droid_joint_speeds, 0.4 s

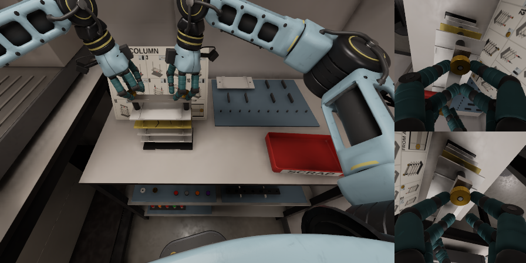R joints 96 28 -81 83 -75 92 44, 507 -58 258, -5 25 -97, -98 -22 -1, 26, tips 19 -21 131, 19 21 131, -19 16 131, -19 -16 131. L joints 104 25 -93 73 -69 85 48, 550 66 257, 0 -26 -97, 100 0 0, 21, tips 18 19 130, 19 -19 131, -19 -6 126, -19 6 126. Torso joints 763. Base. Camera 127 -18 574, 58 -14 -80, -24 -97 0

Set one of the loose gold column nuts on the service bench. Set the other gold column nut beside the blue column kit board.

[0.01, 0.00, 0.00, -0.01, 0.00, 0.01, 0.00, 0.94, 0.000, 0.035, -0.014, 0.000, -0.047, -0.023, 0.000, -0.044, -0.020, 0.000, 0.045, -0.023, 0.01, -0.01, 0.00, -0.01, 0.00, 0.01, 0.00, 0.94, 0.000, 0.000, 0.000, 0.000, 0.003, -0.001, 0.000, -0.003, 0.000, 0.000, 0.000, 0.000, 0.000, 0.000, 0.000, 0.000]
